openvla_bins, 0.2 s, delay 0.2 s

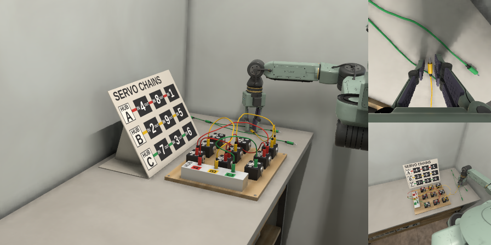R 282 17 1892, -4 95 29, 98 -3 21, 22. Base. Camera 604, 3 -95 -30

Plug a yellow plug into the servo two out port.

130 129 124 128 128 128 46 128 128 128
